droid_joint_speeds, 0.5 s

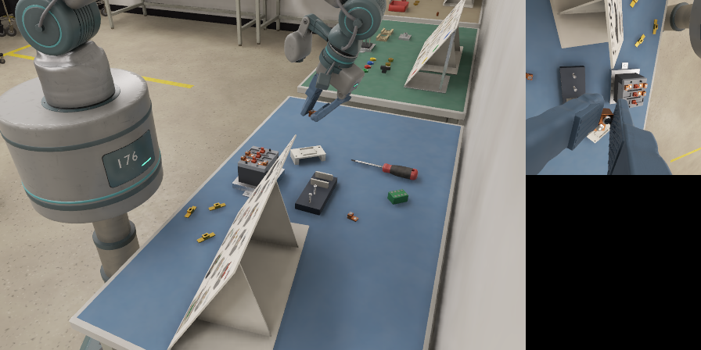R joints -21 45 88 13 69 -69, 505 235 311, -42 6 -91, -90 11 42, 12. Torso joints 429. Base. Camera 884 -535 732, -45 69 -57, 84 54 -2

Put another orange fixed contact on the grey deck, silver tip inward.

[-0.38, -0.13, 0.16, -0.40, 0.05, -0.70, 0.91, 0.000, 0.000, 0.000, 0.000]
